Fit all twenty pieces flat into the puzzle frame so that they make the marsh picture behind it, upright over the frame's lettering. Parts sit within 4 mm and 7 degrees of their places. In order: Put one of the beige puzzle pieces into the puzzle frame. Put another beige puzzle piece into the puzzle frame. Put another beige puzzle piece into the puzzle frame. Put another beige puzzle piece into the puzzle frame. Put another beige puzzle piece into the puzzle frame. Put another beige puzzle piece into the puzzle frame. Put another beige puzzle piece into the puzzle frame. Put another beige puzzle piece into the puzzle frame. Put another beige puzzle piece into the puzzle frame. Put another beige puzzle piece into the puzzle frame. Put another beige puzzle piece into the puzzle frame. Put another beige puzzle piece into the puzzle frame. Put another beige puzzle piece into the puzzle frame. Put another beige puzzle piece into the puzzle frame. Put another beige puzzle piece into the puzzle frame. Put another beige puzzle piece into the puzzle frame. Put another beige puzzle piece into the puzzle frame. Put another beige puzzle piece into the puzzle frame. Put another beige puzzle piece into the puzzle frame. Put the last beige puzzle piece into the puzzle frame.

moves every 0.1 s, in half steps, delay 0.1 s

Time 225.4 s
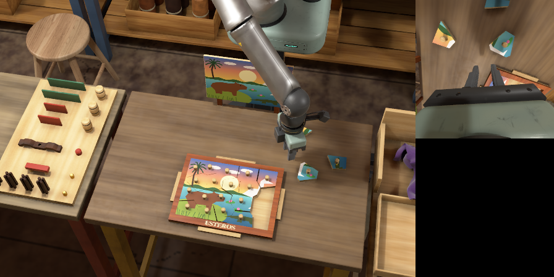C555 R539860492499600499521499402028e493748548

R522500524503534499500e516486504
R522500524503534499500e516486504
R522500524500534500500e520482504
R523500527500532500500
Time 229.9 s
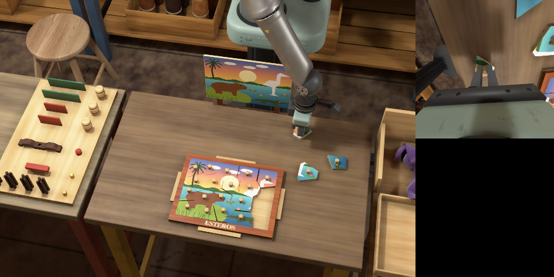C555 R551870518499600500474500404011e508739550

R500470500
R497460497
R498456490
R494464472
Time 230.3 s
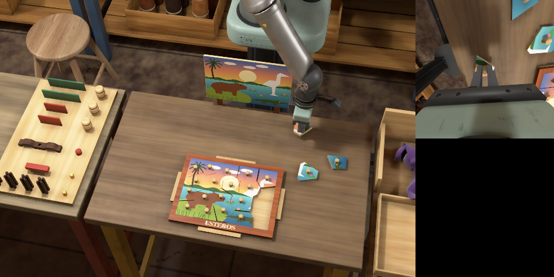C555 R551864517499600500474500404011e506736553

R490478452500502500500
R482494438500508500500
R478502434500514500500
R473504439500522500500
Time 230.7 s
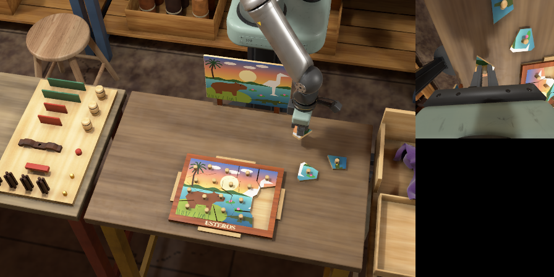C555 R549859510499600500472500404011e503737553

R471504449500530500500
R473502456500534500500
R474502459500536500500
R474502459500536500500
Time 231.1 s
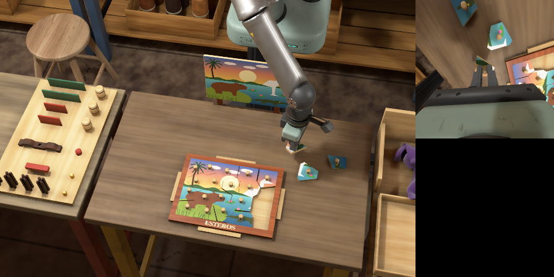C555 R543860496499600501452500412011e502741550

R474502459500538500500
R472500458497536501500e496516490
R470498457497536501500
R468498456500536500500
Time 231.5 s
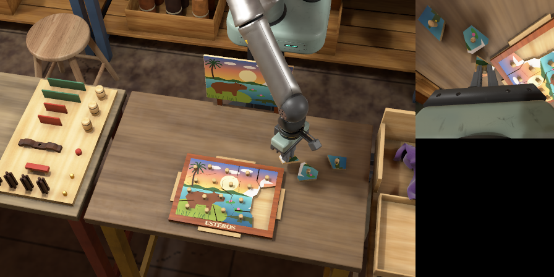C555 R538860487499600501429500429011e502745547

R471500455500536500500
R471502455500536500500
R473500456498536499500
R472500458500536500500
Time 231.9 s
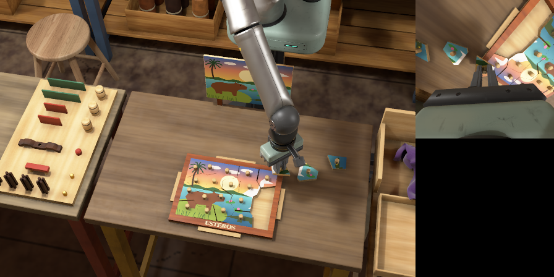C555 R532860478500600501414500448011e502749544

R471500460500536500500
R471500460499536502500
R473498461497534501500
R476502464498530499500
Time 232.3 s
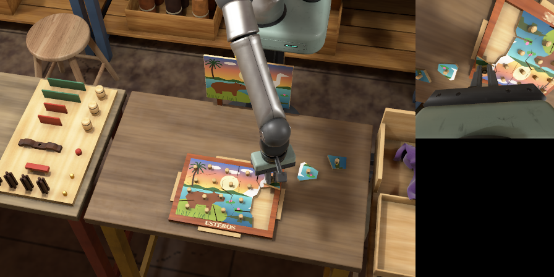C555 R526860468500600501403500478011e503753541

R481508473500524500500
R487520484500516500500
R496526494500508500500
R499524497
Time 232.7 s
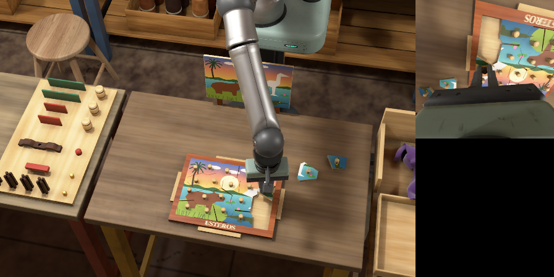C555 R522862462500600500400500496011e503758538

R501518498
R500510500
R500504500
hold
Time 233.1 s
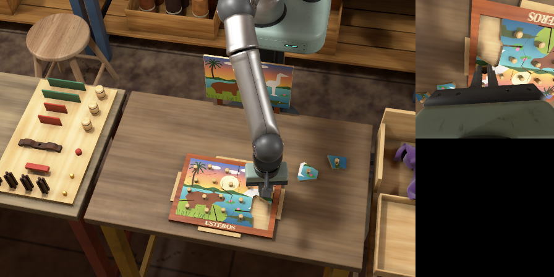C555 R522866461500600500400500497011e504761537

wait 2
R500500500
R500502500
R500506500
R500510500
R502510501
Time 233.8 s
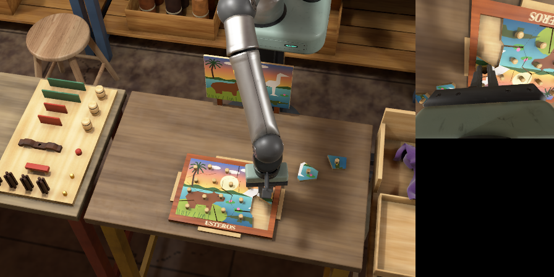C555 R522867461500600500400500497011e504761537

R502508501
R502504505
R501502507
R502500510
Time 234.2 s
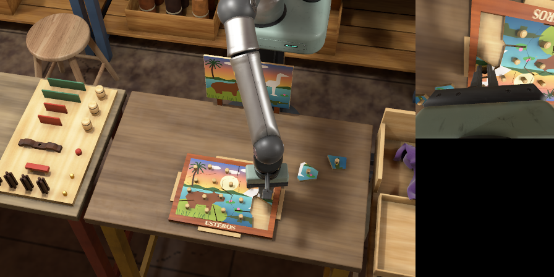C555 R522869462500600500400500497011e504762536

R503500508
R501500507
R502502505
hold
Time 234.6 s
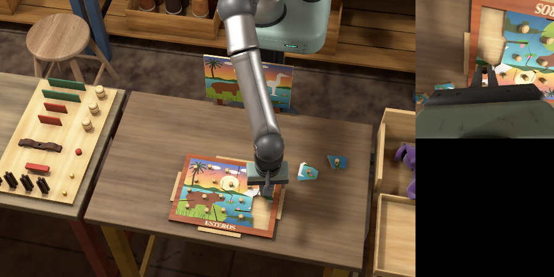C555 R522869464500600500400500497011e504760537

hold
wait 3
R499500502500500500517
hold
hold
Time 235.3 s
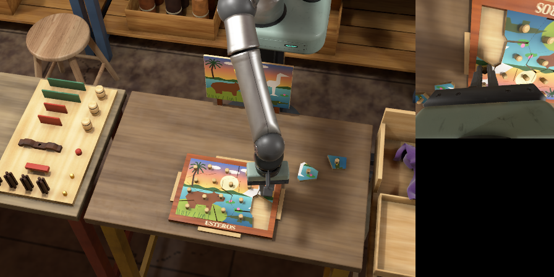C555 R523869464500600500400500497019e504760537

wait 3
R501498498
R501494498
R500484500
R501472503e492486508
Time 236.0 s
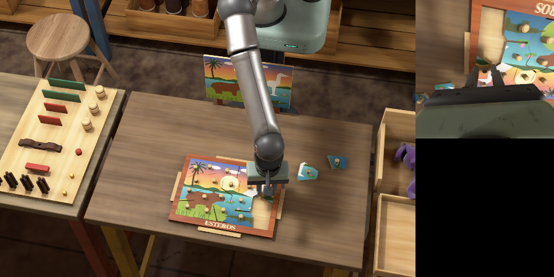C555 R523868464500600500400500497028e504760537

R510468508
R521470513
R549478523502502501500
R569486533502504501500
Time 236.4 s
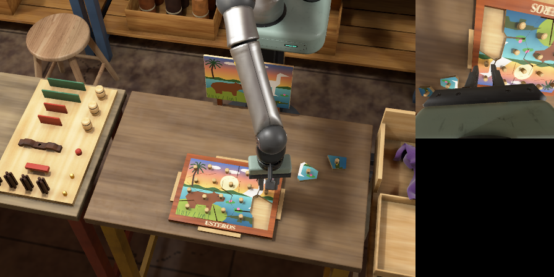C555 R524863465500600500400500497028e504755540

R577496543500506500500
R580502547501506498500
R577506543501506498500
R570508536500506500500
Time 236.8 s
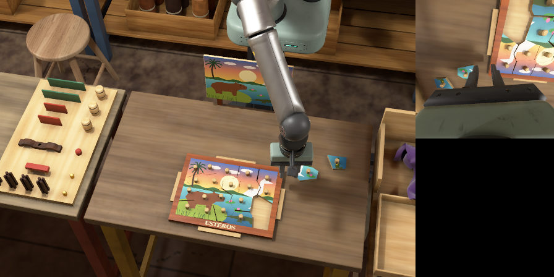C555 R541860474500600501400500501028e512749542

R554512527
R538520518
R520522508
R507518503
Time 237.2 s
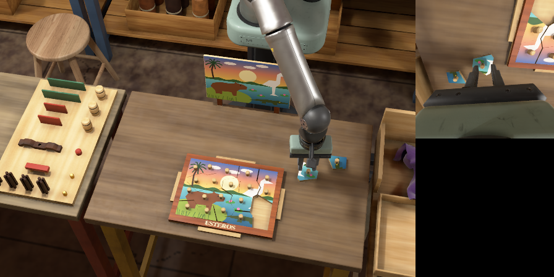C555 R553863481500600501400500504028e519747542

R502512501
R500504500500502500500
hold
hold
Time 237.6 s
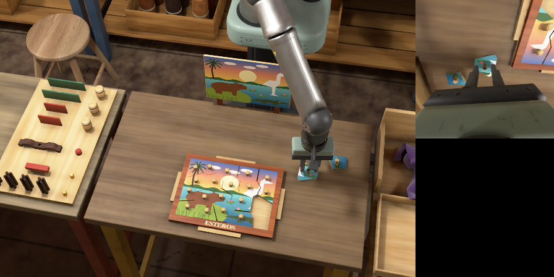C555 R554866481500600501400500504028e520748541

hold
R499502502
R499506502
R499510502
R500514500
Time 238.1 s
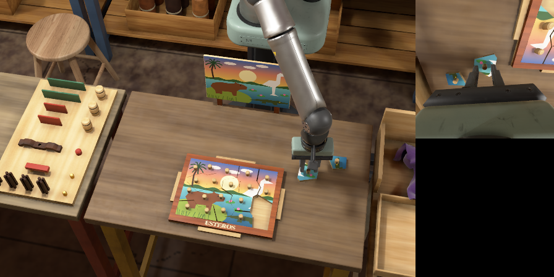C555 R554867481500600501400500504028e520748541

R500516500
R500514500
R500508500
R500504500
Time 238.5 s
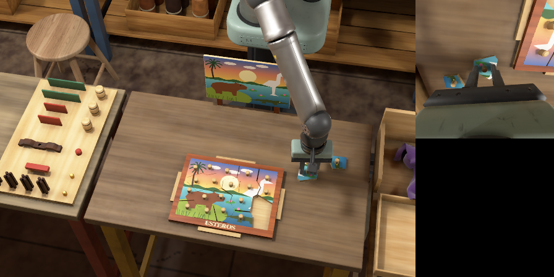C555 R554870481500600501400500504028e520750540

hold
hold
hold
R500500500500500500496
hold
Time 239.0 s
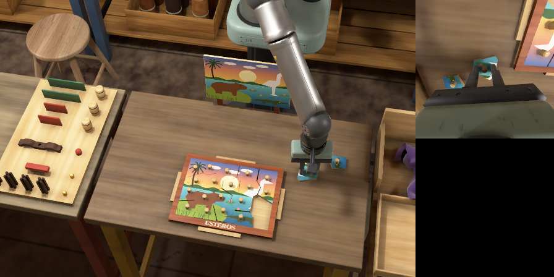C555 R554870481500600501400500504028e520750540

R500500500500500500496
hold
R500500500500500500496
hold
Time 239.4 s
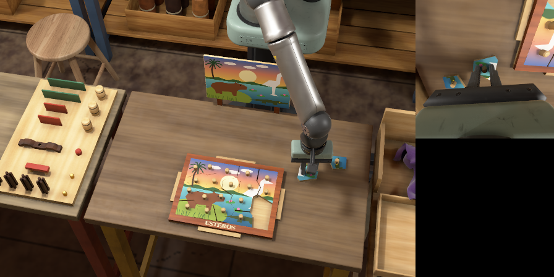C555 R554870481500600501400500504020e520750540

R500500500500500500496
hold
R500500500500500500497
hold
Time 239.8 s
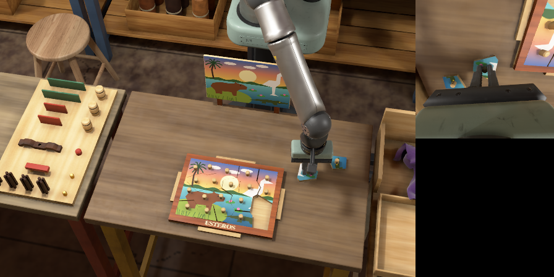C555 R554870481500600501400500504012e520750540

hold
hold
R500500500500500500497
R500500500500500500506
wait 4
R500496500
R498492499
R498484499
R499474497e488490508
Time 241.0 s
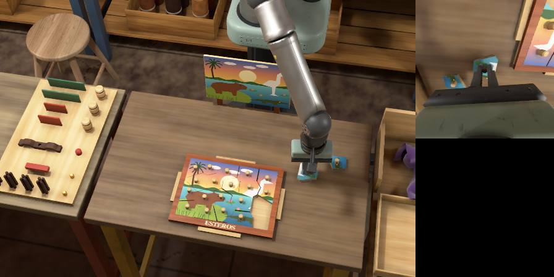C555 R554869481500600501400500504011e520750540

R497462497e486486512
R490458494e490482513
R476466484500498500500
R458478470
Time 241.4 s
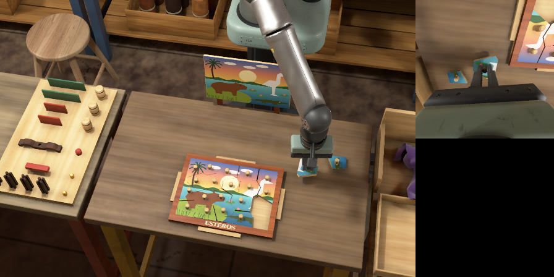C555 R553862480500600500400500504011e518747542

R442490456501496498500
R431498452500494500500
R427504448500496500500
R427504448500496500500
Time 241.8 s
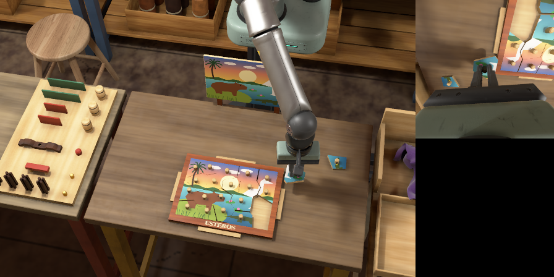C555 R541859472500600501400500501011e512750541

R427502448500496500500
R431500447499496502500
R441504454497496501500
R454512464
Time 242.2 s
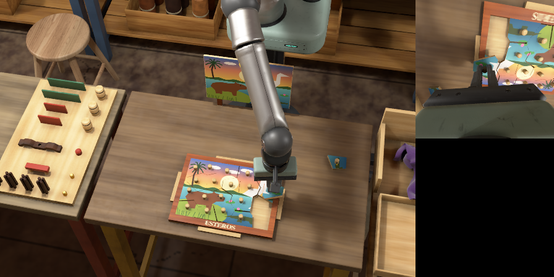C555 R525859460500600501400500498011e506759537

R472518478500498500500
R488524488
R498522495
R501518498
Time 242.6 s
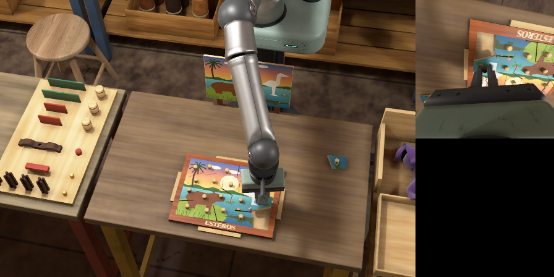C555 R519863454500600501400500497011e504766535

R501510498
hold
hold
R500500500
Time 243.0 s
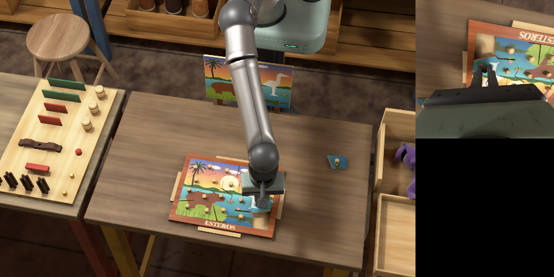C555 R519866454500600501400500497011e504768534

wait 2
R500502500
R498504499
R498504499
R500504500
R502504501
